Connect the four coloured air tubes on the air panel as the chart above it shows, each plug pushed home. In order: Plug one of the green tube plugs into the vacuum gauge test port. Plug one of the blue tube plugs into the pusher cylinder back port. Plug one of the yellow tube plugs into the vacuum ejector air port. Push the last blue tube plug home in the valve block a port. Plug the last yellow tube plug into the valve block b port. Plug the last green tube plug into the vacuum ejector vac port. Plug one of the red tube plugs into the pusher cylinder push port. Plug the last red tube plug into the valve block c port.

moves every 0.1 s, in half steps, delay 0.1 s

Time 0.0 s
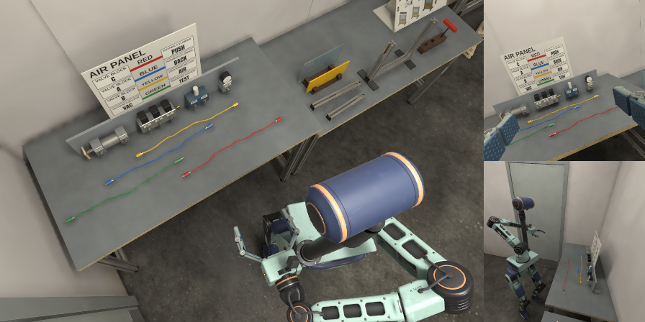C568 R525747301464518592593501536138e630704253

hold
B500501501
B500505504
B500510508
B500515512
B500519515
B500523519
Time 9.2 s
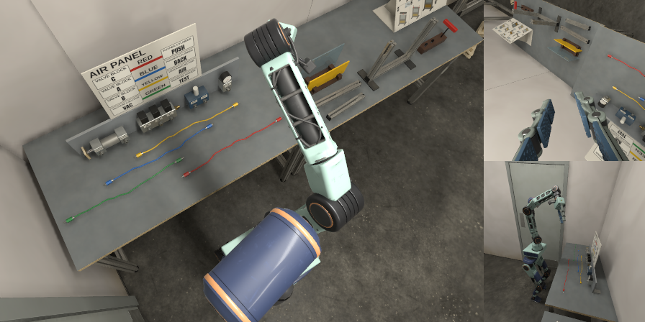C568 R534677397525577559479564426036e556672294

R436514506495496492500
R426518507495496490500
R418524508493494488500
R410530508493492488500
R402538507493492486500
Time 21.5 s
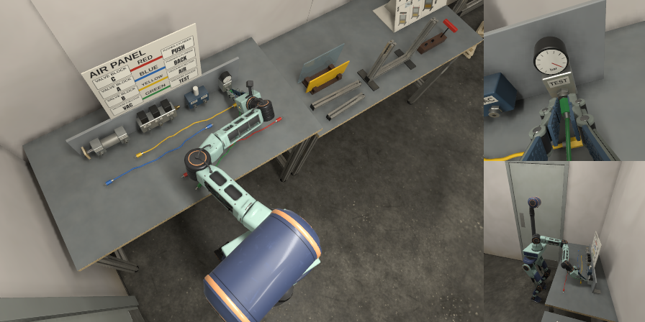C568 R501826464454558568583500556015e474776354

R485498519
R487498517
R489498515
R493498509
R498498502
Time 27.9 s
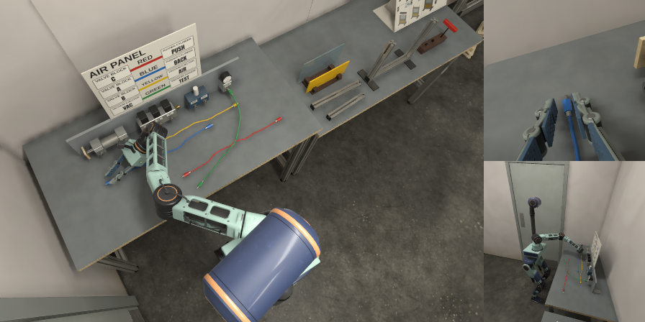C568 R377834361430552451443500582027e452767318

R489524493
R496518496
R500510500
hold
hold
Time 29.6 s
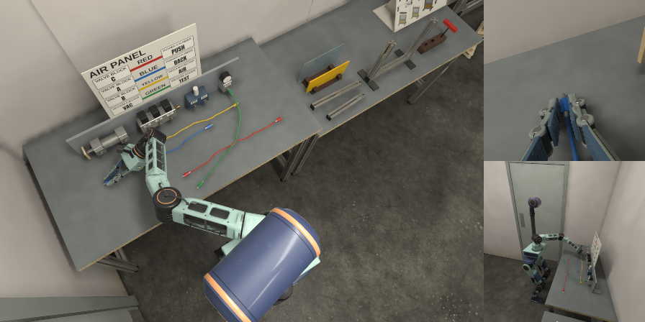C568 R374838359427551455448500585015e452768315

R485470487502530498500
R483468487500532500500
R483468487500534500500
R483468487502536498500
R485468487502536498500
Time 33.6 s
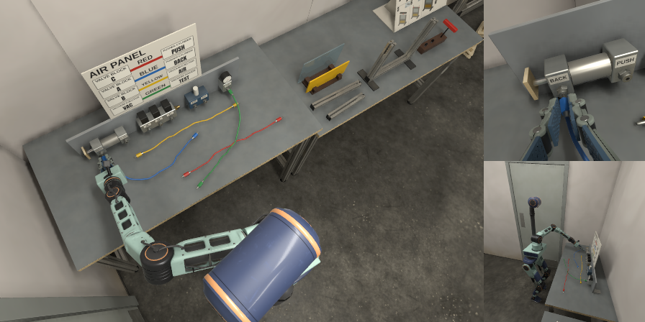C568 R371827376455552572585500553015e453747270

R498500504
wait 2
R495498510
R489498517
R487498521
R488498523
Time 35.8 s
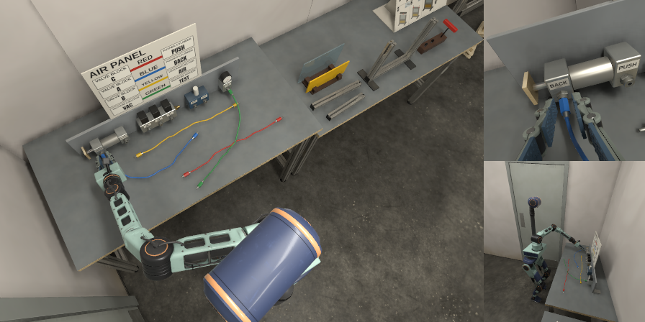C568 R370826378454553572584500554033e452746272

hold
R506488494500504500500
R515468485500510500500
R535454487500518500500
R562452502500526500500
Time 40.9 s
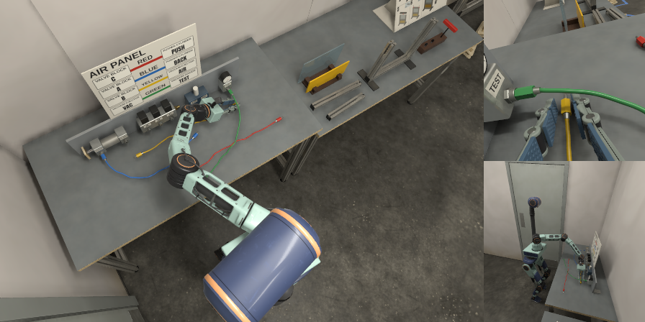C568 R502839455565553554563501422021e463760342

R502502498
hold
hold
hold
R489492487
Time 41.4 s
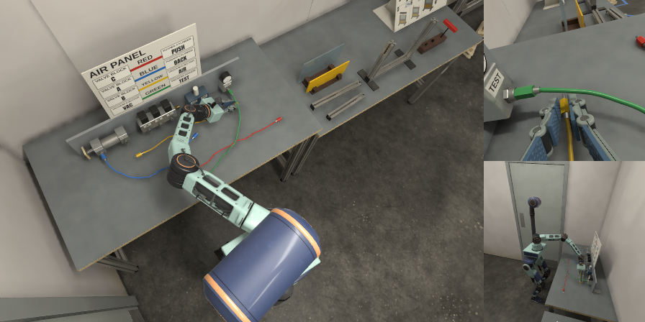C568 R502839455565553553563500422015e463760342

R478482471
R469464460500498500500
R473448456500496498500
R484424465500494498500e480442447
R498406476500490500500e489428451
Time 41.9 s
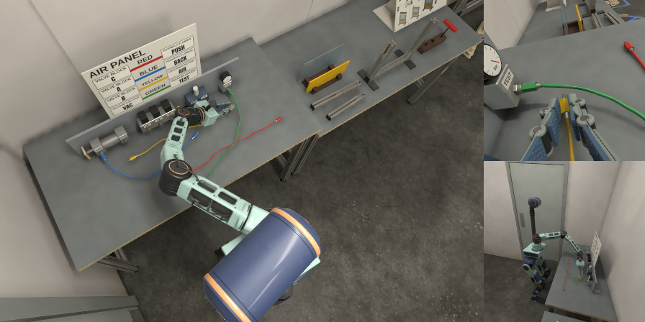C568 R496830446564553555565500424015e459752334

R510406473500484500500
R515410463500476498500
R517432453500470498500
R516458447500466498500
R516478445500466498500
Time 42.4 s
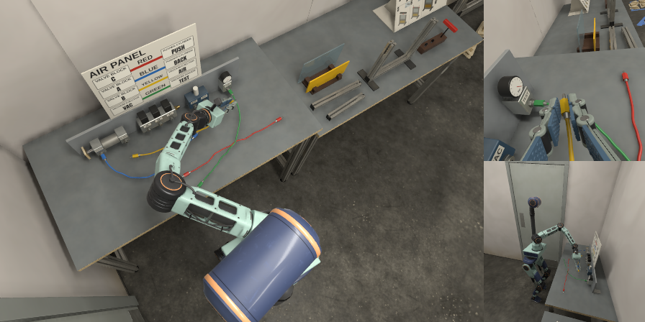C568 R500808436550554568580501440015e457730316

R516490445500466500500
R518496445500466500500
R514500447500466500500
R509504453498466500500
R503506460498464500500
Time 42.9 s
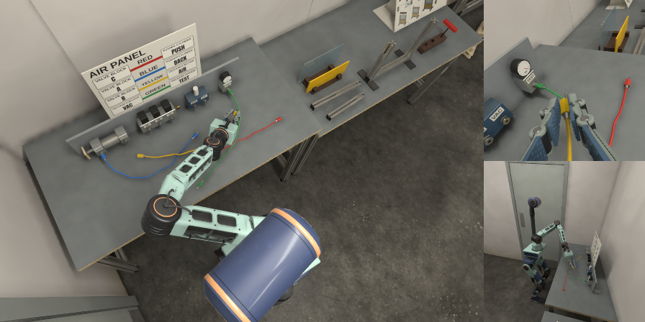C568 R504806421525553581596500471015e456725297

R494510466500464500500e493518488
R484512475500464500500e490524503
R475516488498466500500e491526517
R466518496498464500500e492528531
R454522507500464500500e493530539
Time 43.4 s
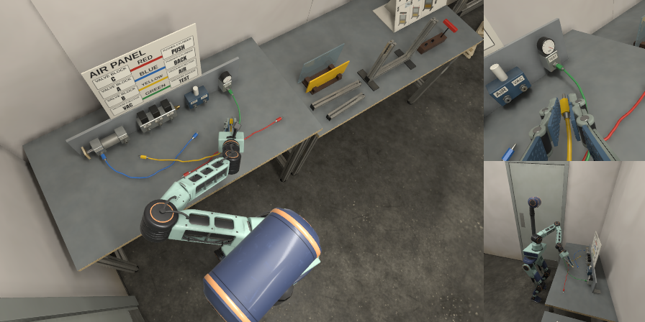C568 R500809414497553584600500504015e454731295

R445524518500464502500e491532547
R434528529498464502500
R426530535498464500500
R425532539500464500500
R425536543500466502500
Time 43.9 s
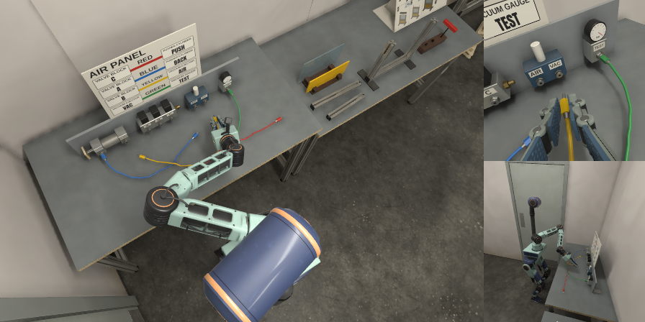C568 R483816421469554578593500537015e452740307

R437538545500474502500
R451538542500482500500
R466534532500490500500
R480526525
R491512515
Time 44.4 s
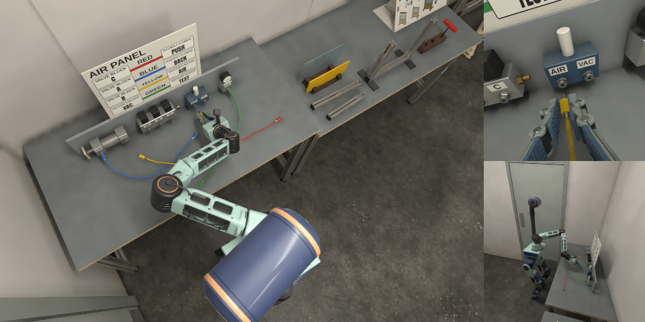C568 R468826432454553571584500554015e453750320

R496504504
hold
hold
R502498502498498500500
R500496506498494500500
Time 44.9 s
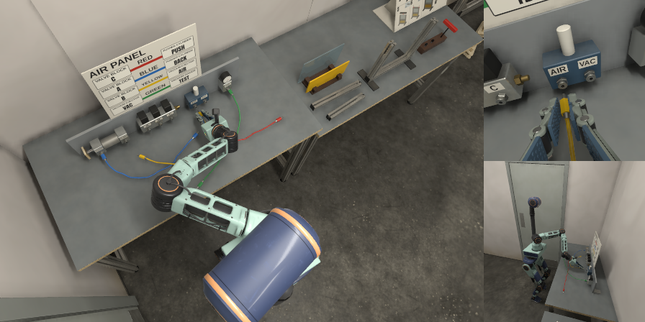C568 R467827433454553571584500554015e453751321

R500498506498494498500
R498498506
R495498510500498500500
R491500515
R491500515
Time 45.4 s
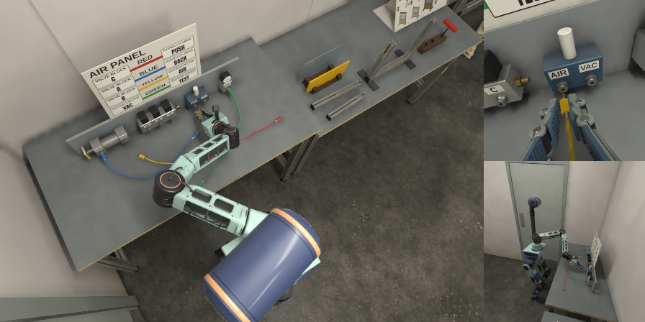C568 R467827436452554569582500557015e455751324

R493500511
R495500510
R495500510
hold
hold
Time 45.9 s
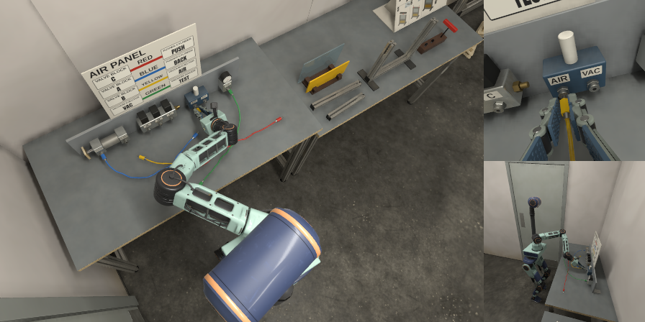C568 R465827438452555569582500557015e455751326

R495498510
R489498517
R487498521
R487498521
R486498523
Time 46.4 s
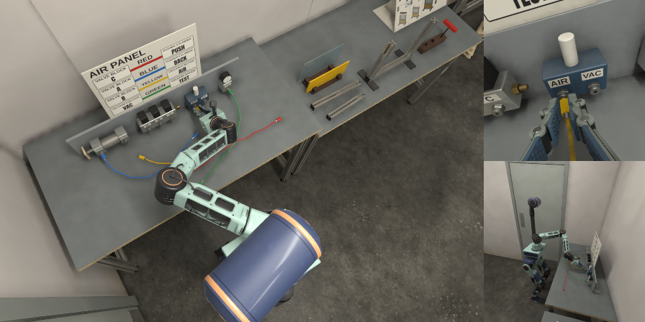C568 R464827440452555568582500557015e456750327

R486496523
R489496517
R491496515
R495496508
R498496502
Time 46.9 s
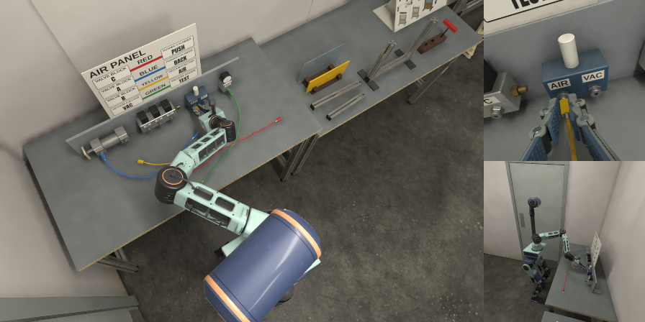C568 R464827441453556568582500557015e456750327

R502496498
R504496496
hold
R504494496
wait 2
R504496496500500500519
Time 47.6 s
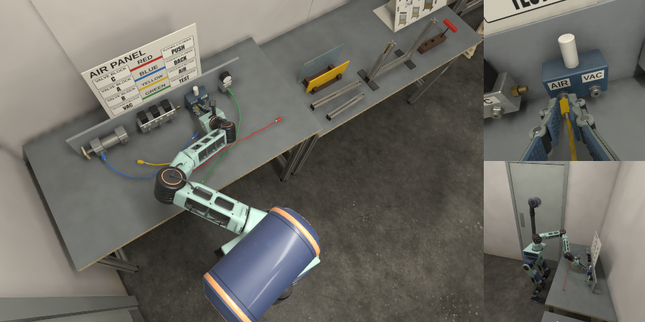C568 R464827441452555569582500557015e455751327

hold
hold
R500500498
hold
hold
R504488494500504500500
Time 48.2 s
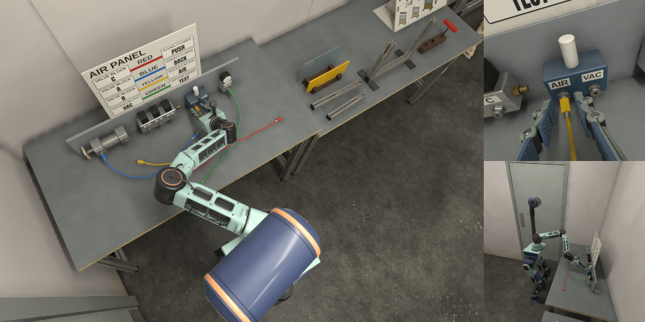C568 R464826440452555569582500557034e455750326

R511468481500510500500
R512454467502518500500
R507456459500528500500e484458415
R497470458500534498503e487460403
R487488459500536498500e491470402
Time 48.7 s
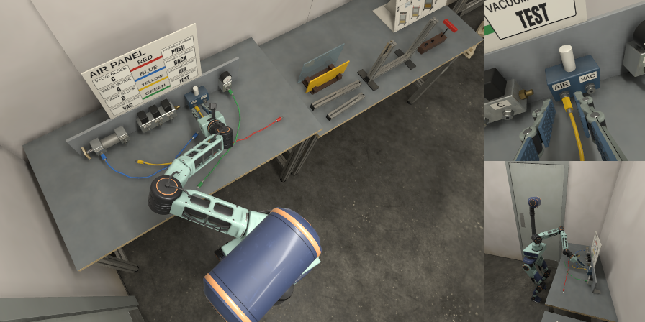C568 R466818434462554575589501545034e453742314

R481500461500538498500
R479502463502538500500
R479504463502538500500
R482506465500538498500
R479504463500538498500
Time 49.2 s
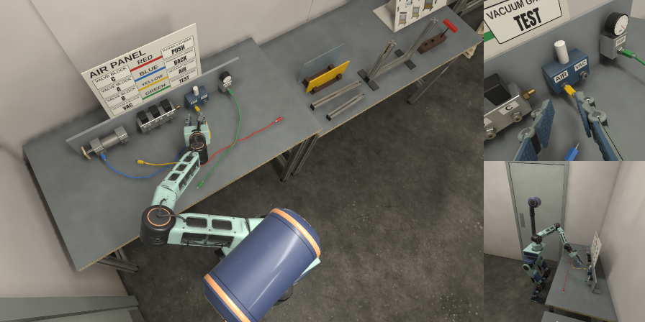C568 R462817423489554583599501512037e452737291

R479504463500538500500
R479504463500538500500
R482504465500538500500
R481504463500538500500
R484506465500536498500
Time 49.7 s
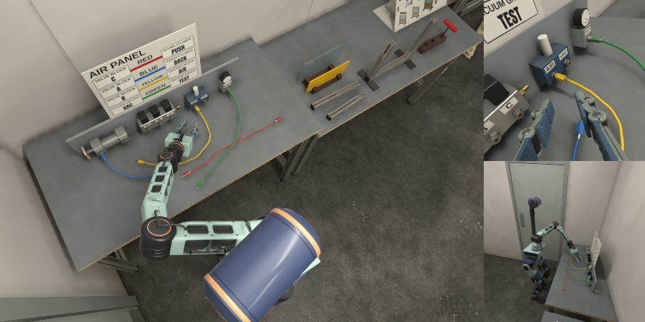C568 R457818412520555581597501476037e453733284

R486514469500536498500
R492526478500536500500
R499540490498532500500
R506548500498524500500e487548537
R506540506500516500500
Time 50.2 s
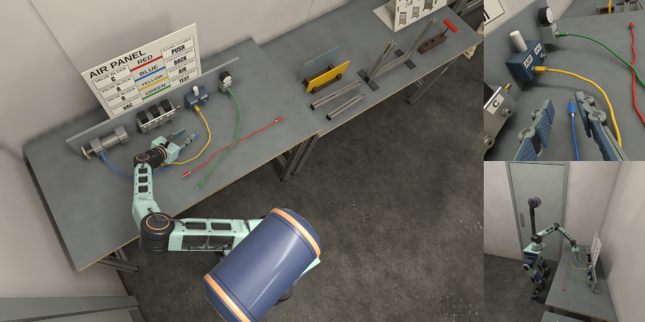C568 R453824405545555570584500446037e451739289

R504518504
hold
hold
hold
R507512510
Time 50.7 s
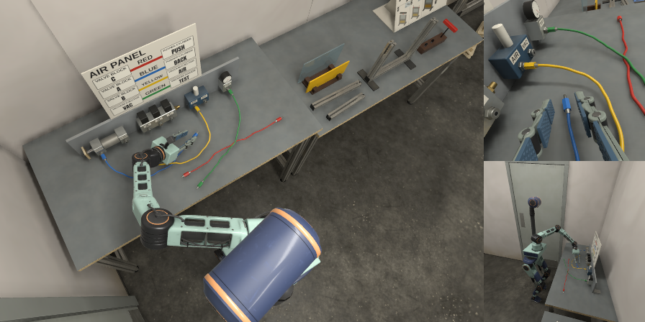C568 R454829406550555567580500440037e450745292

R514524521500500500490
R518534527
R516536523
R511530515
R507524510
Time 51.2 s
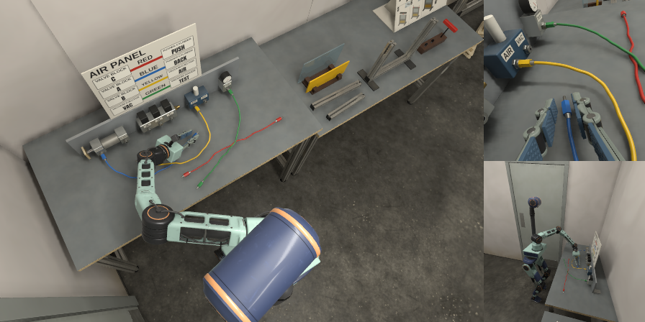C568 R458836410550555567580500440027e449749297

R504516506
R502510502
hold
hold
R500502500498500500473
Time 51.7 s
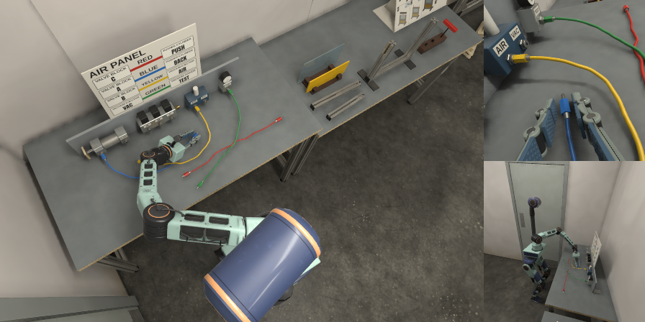C568 R458839412550555567580500440027e449752299

hold
hold
R500502498500500500500
hold
hold
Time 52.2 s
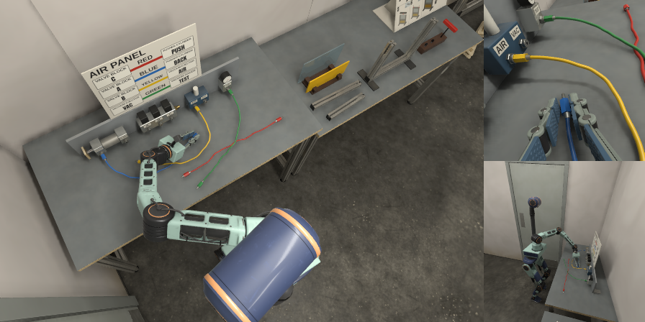C568 R458840412550555567580500440016e449752299

R500502500
hold
hold
hold
R496484496500496500500
R491466493500492500500
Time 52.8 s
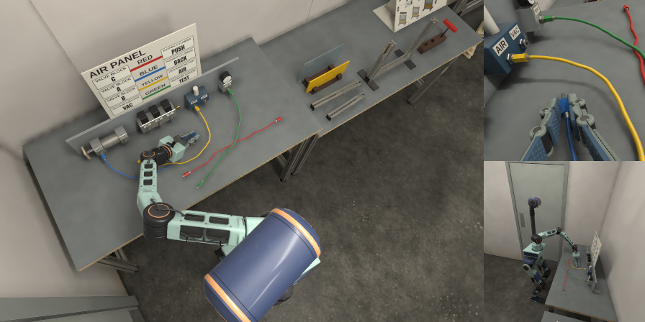C568 R458839412550555567580500440015e449752299

R483464491500484500500
R477472492500476500500
R473480490500470500500
R471484488500464500500
R473486488500464500500
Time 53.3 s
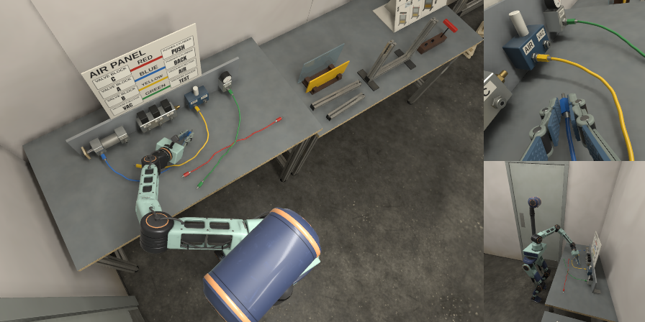C568 R453832409535556576591500458015e450744290

R471486488500464500500
R469486486500464500500
R467488486500464500500
R467490486500464500500
R465492484500464500500
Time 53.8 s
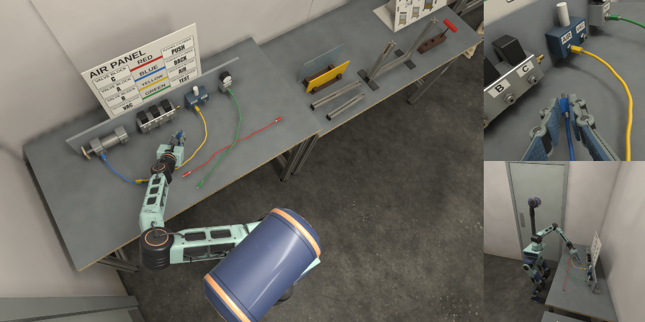C568 R445828406507555583600500492015e452741278

R463492483500464500500
R461492481500464500500
R459494483500464500500e503510482
R457496481500464500500
R459496483500464500500
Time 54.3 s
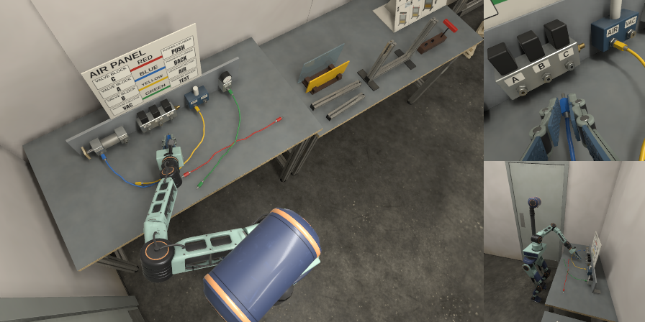C568 R434826401478555581597500526015e453743271

R459496483498466500500
R455500491498468500500
R458504505500474502500
R465508516500482502500
R473510522
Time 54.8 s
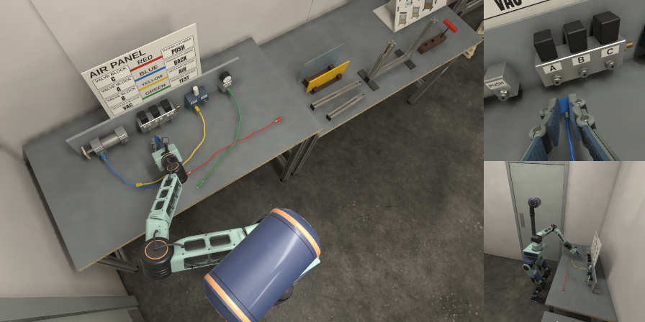C568 R422826400457555571585500552015e452747272

R487506517500498500500
hold
hold
hold
R498500504
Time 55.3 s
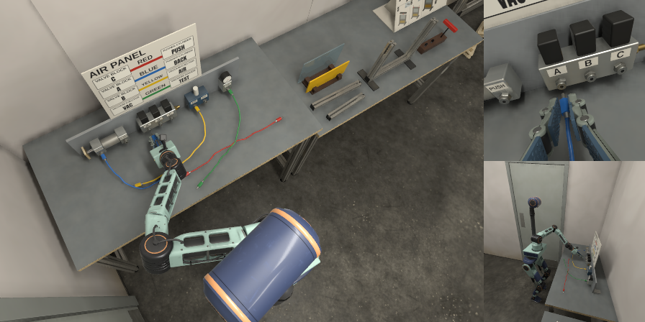C568 R420827402455555570584500554015e451749276

R494500506498498498500
R491500511
R491500515
R491500515
R493500511
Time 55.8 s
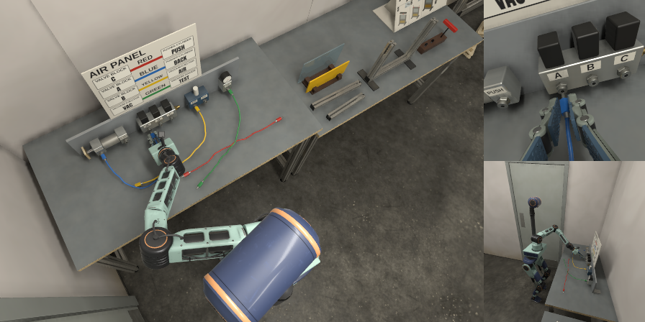C568 R418827405455556570584500554015e451748279

R495500508
R495498508
hold
hold
hold
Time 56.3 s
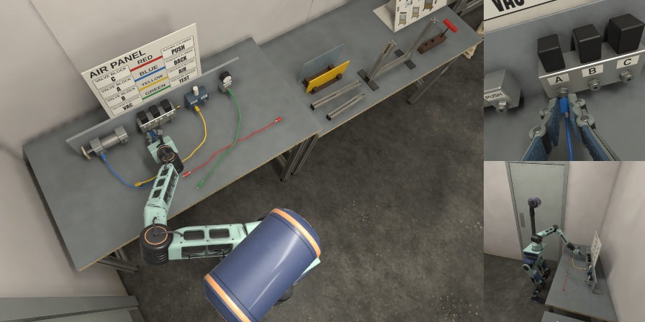C568 R417827407455556569584500554015e450747282

R493498511
R489498517
R487498521
R487498521
R486498523
R489498519
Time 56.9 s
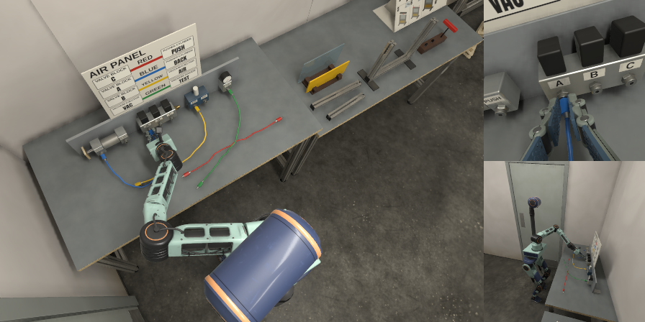C568 R415827409456557569584500555015e450746285

hold
R489498517
R495496510
R498496502
R502496500
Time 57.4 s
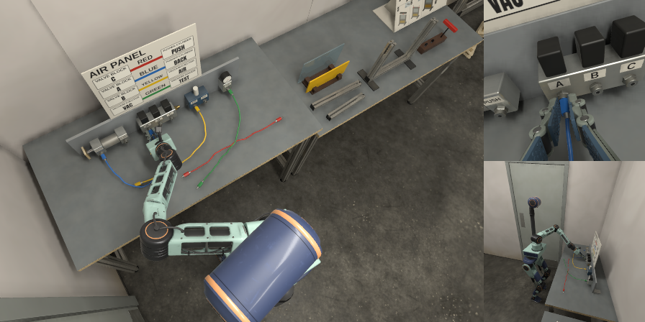C568 R415827409455557569584500555014e450746285

R504496498
hold
hold
R504496498502500502519
hold
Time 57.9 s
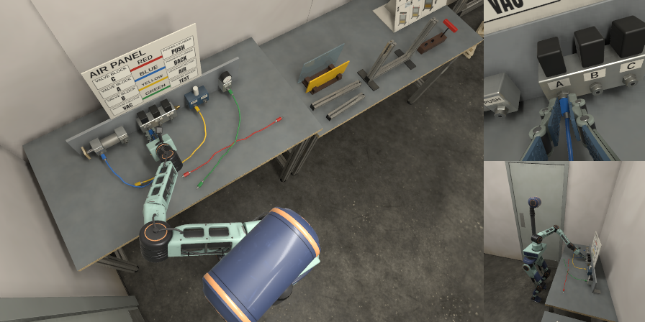C568 R415827409455556569584500555015e450747284

R502496496500500500500
hold
R500502500
hold
R504490494500498500500
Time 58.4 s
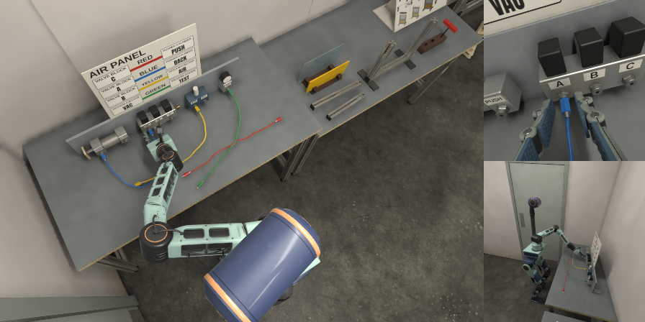C568 R416826408455556569584500555034e450747283

R511470479500490500500
R516456465500482500500
R515456457500474500500
R509470453498466500503
R505486454498462500500
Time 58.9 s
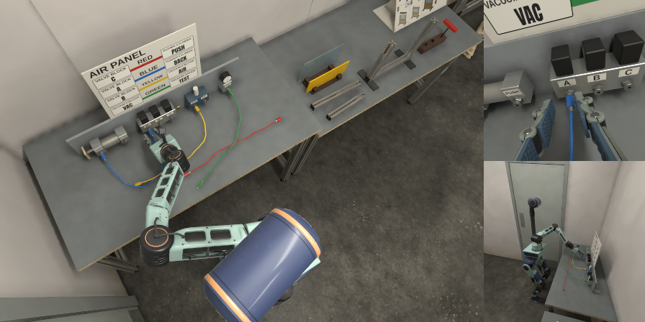C568 R419818402446556563576500565034e452742280

R503498456498462500500
R501504456498462498500
R499504458498462498500
R501506458498464500500
R501506456498462500500e494514532
